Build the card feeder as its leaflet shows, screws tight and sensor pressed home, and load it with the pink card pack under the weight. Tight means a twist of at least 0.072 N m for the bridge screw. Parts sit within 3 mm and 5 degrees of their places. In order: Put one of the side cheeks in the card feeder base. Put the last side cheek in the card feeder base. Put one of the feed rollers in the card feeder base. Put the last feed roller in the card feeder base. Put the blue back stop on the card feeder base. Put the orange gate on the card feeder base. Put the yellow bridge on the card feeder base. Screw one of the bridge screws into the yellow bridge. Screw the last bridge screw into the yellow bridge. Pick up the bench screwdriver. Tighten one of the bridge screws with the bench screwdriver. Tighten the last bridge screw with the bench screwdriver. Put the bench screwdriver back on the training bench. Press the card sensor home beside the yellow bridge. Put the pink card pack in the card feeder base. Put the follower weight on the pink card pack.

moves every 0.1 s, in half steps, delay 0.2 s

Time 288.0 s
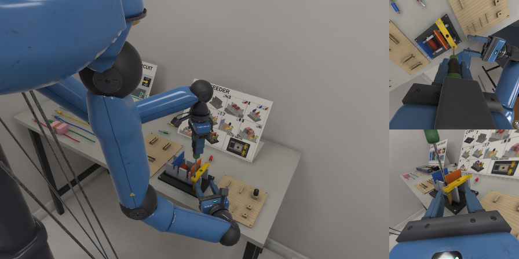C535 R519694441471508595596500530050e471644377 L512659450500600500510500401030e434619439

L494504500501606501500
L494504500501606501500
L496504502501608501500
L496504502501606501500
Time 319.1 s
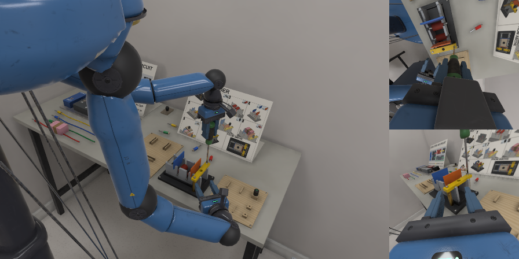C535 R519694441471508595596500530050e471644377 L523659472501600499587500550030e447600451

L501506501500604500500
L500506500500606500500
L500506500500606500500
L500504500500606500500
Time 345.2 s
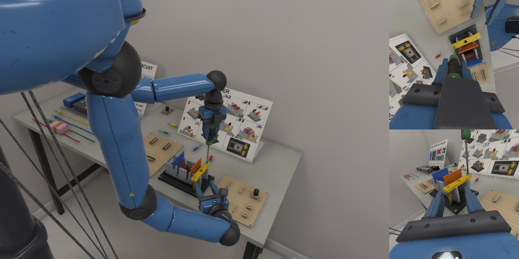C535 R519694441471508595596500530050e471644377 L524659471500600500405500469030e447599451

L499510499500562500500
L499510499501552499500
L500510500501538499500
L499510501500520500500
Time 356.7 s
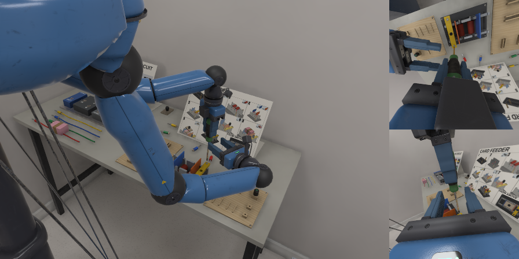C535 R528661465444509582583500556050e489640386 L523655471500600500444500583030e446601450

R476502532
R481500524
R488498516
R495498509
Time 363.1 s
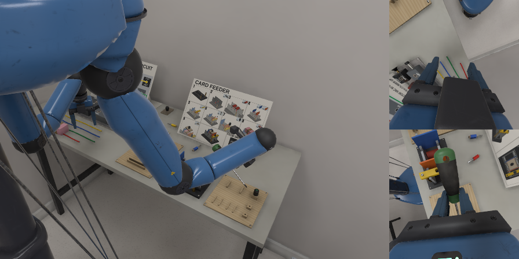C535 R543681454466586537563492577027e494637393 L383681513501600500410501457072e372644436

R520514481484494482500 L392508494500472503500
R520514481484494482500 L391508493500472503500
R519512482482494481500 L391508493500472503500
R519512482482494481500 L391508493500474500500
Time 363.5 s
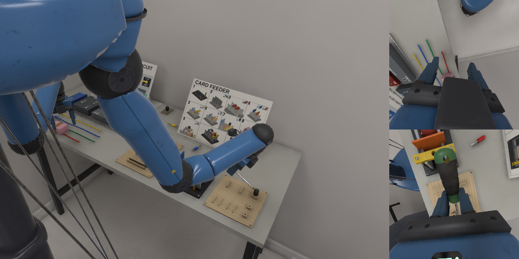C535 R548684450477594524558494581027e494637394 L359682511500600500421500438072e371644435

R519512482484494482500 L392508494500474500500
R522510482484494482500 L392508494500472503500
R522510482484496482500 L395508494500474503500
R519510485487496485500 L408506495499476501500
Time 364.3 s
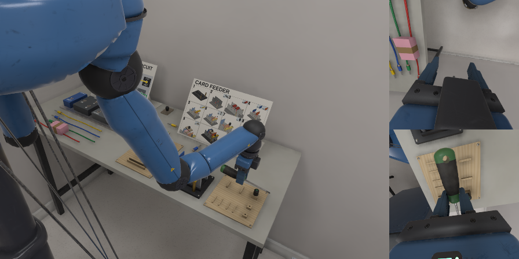C535 R556689443499600501551499586027e492637396 L319686508500600500448500415072e363642443

hold
L499500501500500500500
hold
hold
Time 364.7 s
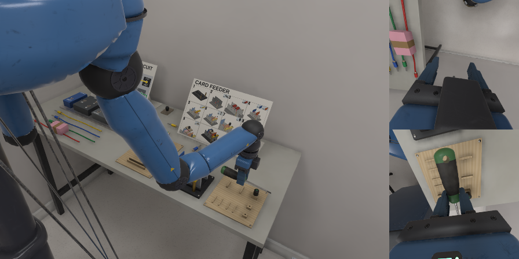C535 R556690443500600500551500586027e492637396 L317686508500600500449500414072e362642444

hold
hold
hold
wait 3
B503500500
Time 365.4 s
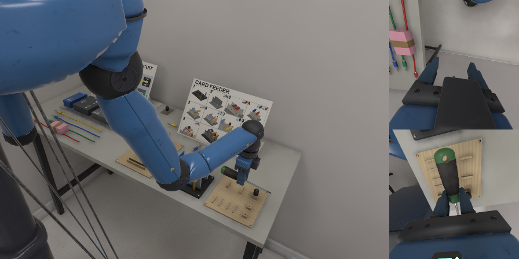C535 R556689443500600500551500586027e492637396 L317686508500600500449500414072e362642444

B508500500
B514500500
B520500500
B525500500
B530500500
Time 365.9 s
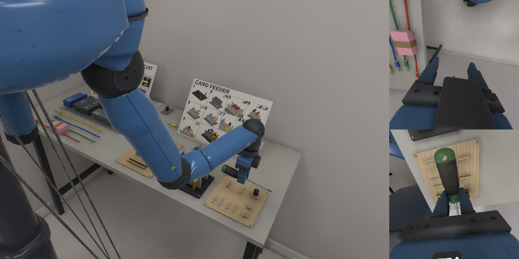C535 R558689446500600500551500586027e495637401 L319686511500600500449500414072e365642449

R501500501 L501500501 B533500500
B535500500
B535500500
B535500501
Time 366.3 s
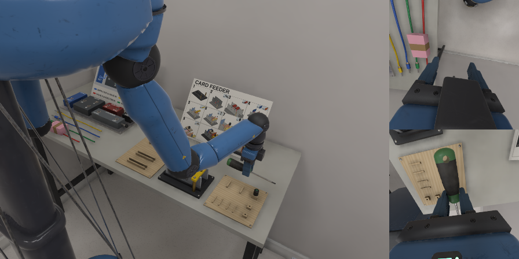C535 R565689458500600500551500586027e502637413 L326686524500600500449500414072e372642461

B535500501
B533500500
B529500500
B525500500
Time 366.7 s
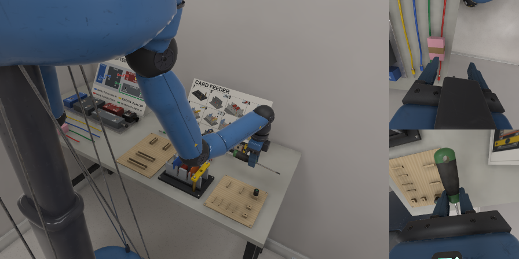C535 R573689472500600500551500586027e510637426 L334686537500600500449500414072e380642474

B521500500
B515500500
B508500500
hold
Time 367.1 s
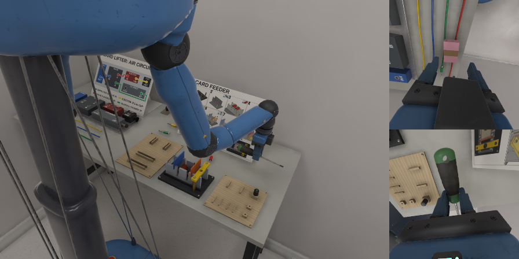C535 R578690481500600500551500586027e514637434 L340686546499600500449500414072e385642482

hold
hold
hold
hold
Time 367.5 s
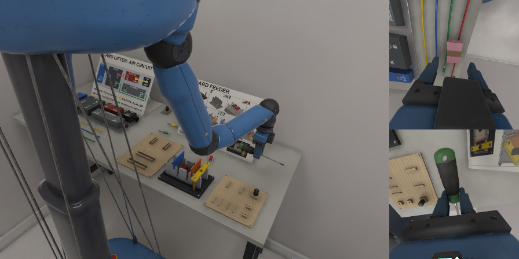C535 R579689482500600500551500586027e515637435 L340686547500600500449500414072e385642483

hold
hold
hold
hold
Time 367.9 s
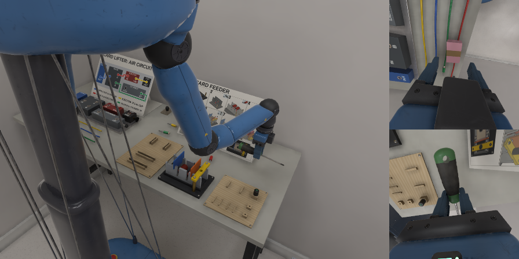C535 R579690482500600500551500586027e515637435 L340686547500600500449500414072e385642483

hold
hold
hold
hold
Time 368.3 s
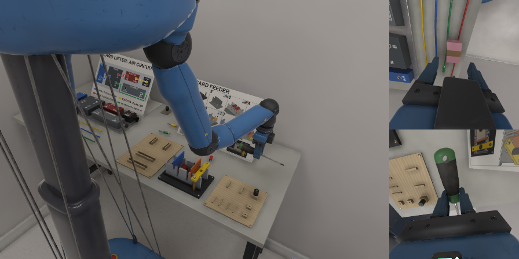C535 R579689482500600500551500586027e515637435 L340686547500600500449500414072e385642483

hold
R500504500
R499512499
R500522497
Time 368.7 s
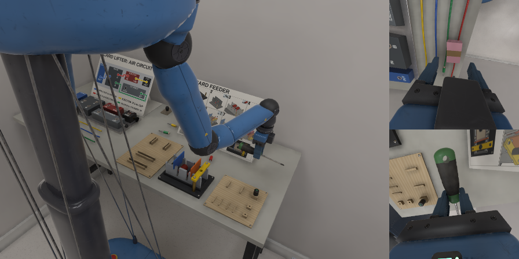C535 R579690482500600500551500586027e515637435 L340686547500600500449500414072e385642483

R501534499
R501546499
R500552500
R500556500
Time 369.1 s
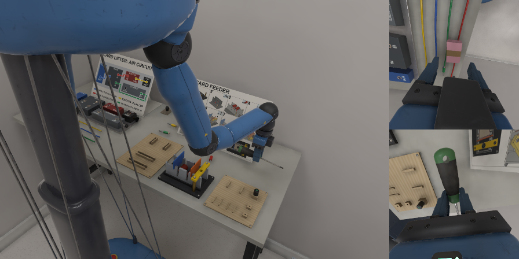C535 R579696482500600500551500586027e515637434 L340686547500600500449500414072e385642483

R501554499500500497500
R500546497
R499538499
R500526500
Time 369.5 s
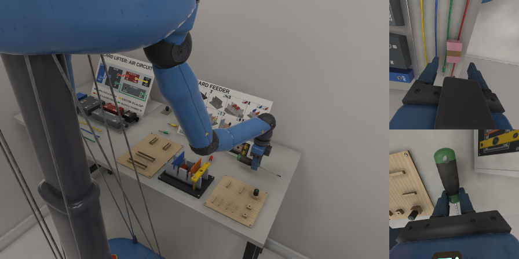C535 R579708481501600499551500586027e515637435 L340686547500600500449500414072e385642483

R500514500
R501508499
R501506499
R500506500
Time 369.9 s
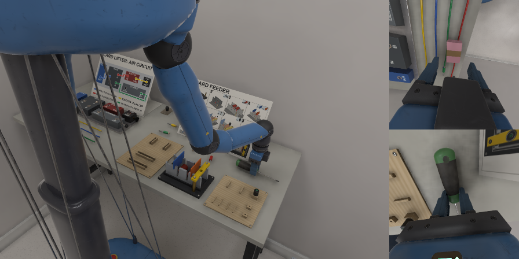C535 R579714481501600499551500586027e516637435 L340686547500600500449500414072e385642483

hold
hold
R500500500
R500500500
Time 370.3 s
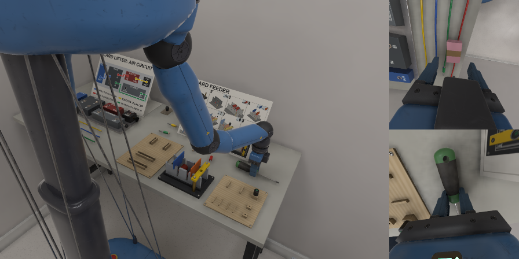C535 R579715481501600500551500586027e516637436 L340686547500600500449500414072e385642483

hold
hold
hold
R500498500500500500519
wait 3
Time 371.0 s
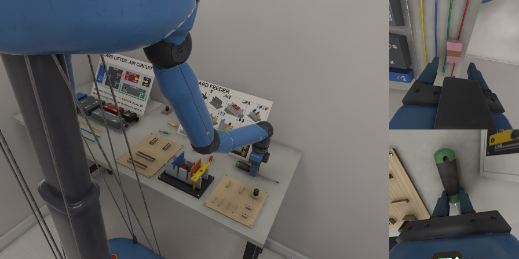C535 R579715481501600500551500586027e516637436 L340686547500600500449500414072e385642483

hold
hold
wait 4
R500502500
hold
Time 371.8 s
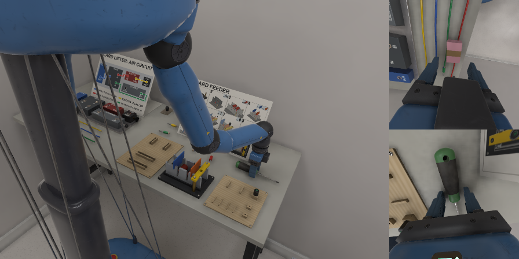C535 R579715481501600500551500586046e516637436 L340686547500600500449500414072e385642483

hold
hold
R500492500
R500480500
R500464500
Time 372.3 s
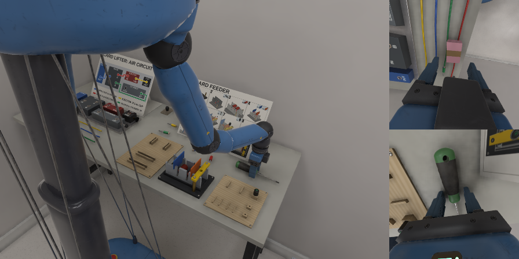C535 R579715482501600500551500586046e516637436 L340686547500600500449500414072e385642483

R500450497500500500495
R498444487500500503500
R494448471500500503500
R492466447
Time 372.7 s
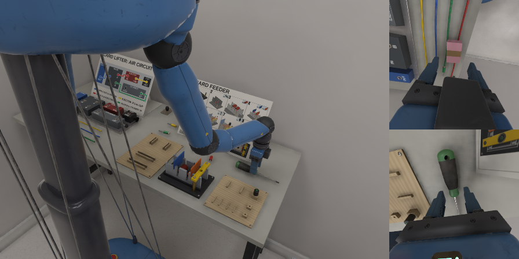C535 R579706481501600500551500586046e514638434 L340686547500600500449500414072e385642483

R489484425
R486494417
R486494417
R485494419
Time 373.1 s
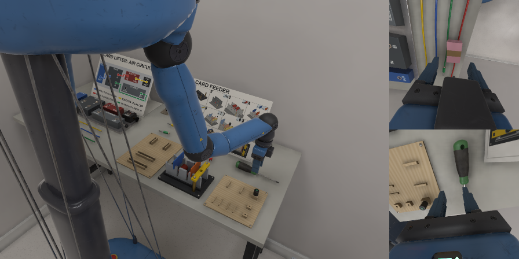C535 R577699468500600500551500586041e508641426 L340686547500600500449500414072e385642483

R485496421
R488508433
R490522445
R494536468
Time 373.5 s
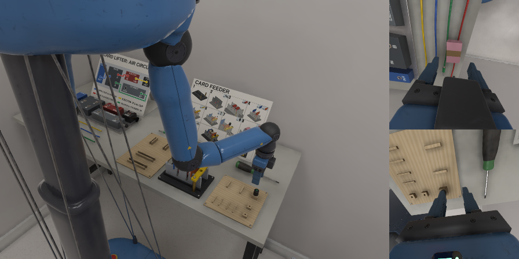C535 R574699451500600500551500586041e500643419 L340686547500600500449500414072e385642483

R498546490
R500538500
R501524501
hold
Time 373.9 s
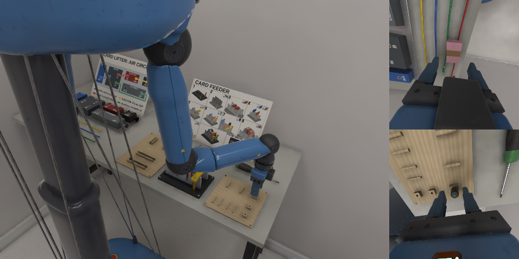C535 R573707445500600500551500586041e498643418 L340686547500600500449500414072e385642483

R500502500
hold
hold
hold
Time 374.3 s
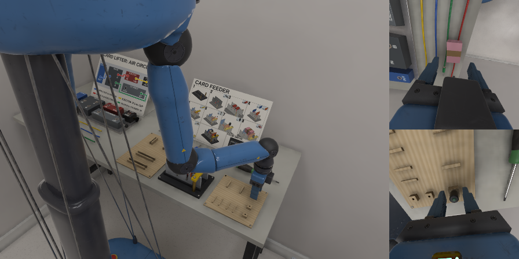C535 R573709445500600500551500586041e498643418 L340686547500600500449500414072e385642483

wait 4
R500498500500500500460
hold
R500500500
hold
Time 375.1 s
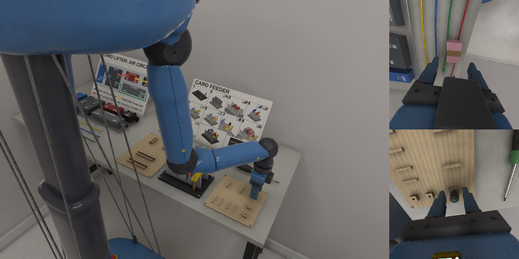C535 R573709445500600500551500586041e498643418 L340686547500600500449500414072e385642483

hold
hold
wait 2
R500492500
R500484500
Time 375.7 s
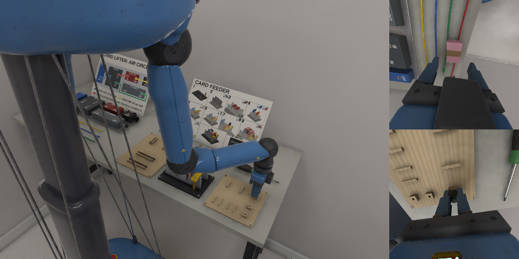C535 R573709445500600500551500586019e498643418 L340686547500600500449500414072e385642483

R500468500
R497456500
R486452504
R469456507
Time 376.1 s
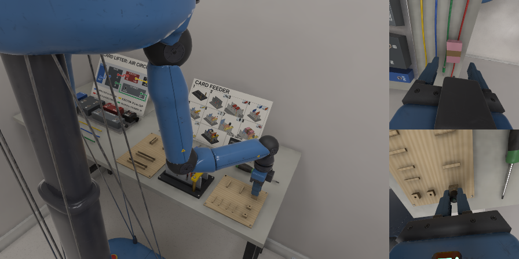C535 R573704445500600500551500586019e498643418 L340686547500600500449500414072e385642483

R451466512
R437476516
R433480517
R432482519
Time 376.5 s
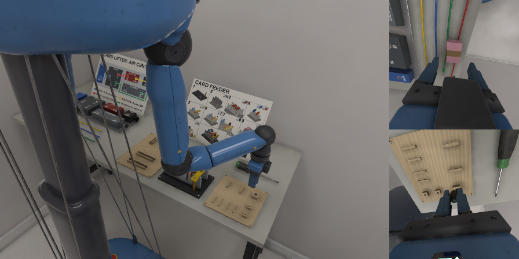C535 R565695447500600500551500586019e490644416 L340686547500600500449500414072e385642483

R432482519
R430482518
R431482516
R431480516
